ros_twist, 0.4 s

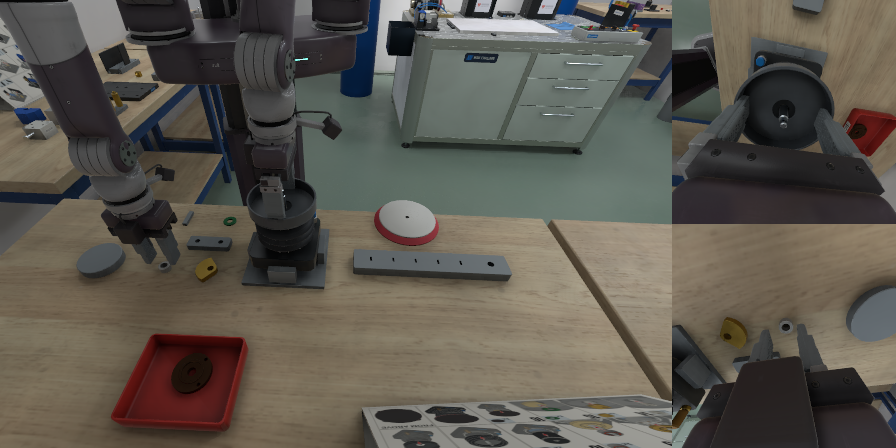R 371 -267 38, 0 1 -100, -35 -94 -1, 37. L 411 -27 154, 0 0 -100, 94 -35 0, 92. Base. Camera 851 -71 499, -69 23 -68, 30 95 2

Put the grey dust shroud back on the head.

right_twist: {linear: {x: 0.000, y: 0.000, z: 0.000}, angular: {x: 0.00, y: 0.00, z: 0.00}}
right_gripper: {position: 0.037}
left_twist: {linear: {x: 0.000, y: 0.000, z: 0.008}, angular: {x: 0.01, y: 0.00, z: 0.00}}
left_gripper: {position: 0.082}
cmd_vel: {linear: {x: 0.000, y: 0.000}, angular: {z: 0.000}}
